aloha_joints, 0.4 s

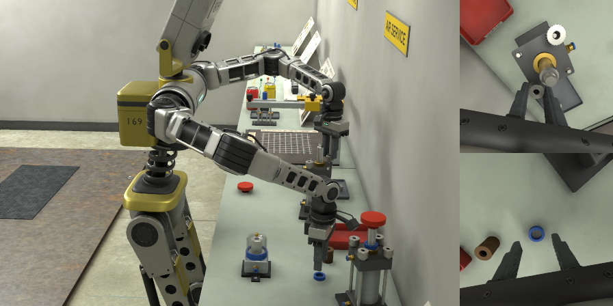R joints 88 48 -117 85 -89 61 -127, 476 -294 54, 0 0 -100, -28 -96 0, 50. L joints 101 28 -108 81 -79 79 94, 513 141 201, 0 0 -100, -69 72 0, 24. Torso joints 463. Base. Camera 387 -1694 865, -10 93 -34, 99 11 0
[1.759, 0.493, -1.885, 1.420, -1.373, 1.379, 1.643, 0.22, 1.537, 0.839, -2.045, 1.487, -1.551, 1.067, -2.210, 0.45, 0.463, 0.000, 0.000, 0.000]

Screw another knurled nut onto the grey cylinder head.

[1.726, 0.503, -1.844, 1.424, -1.408, 1.395, 0.747, 0.00, 1.536, 0.838, -2.045, 1.485, -1.550, 1.067, -2.211, 0.45, 0.463, 0.000, 0.000, 0.000]
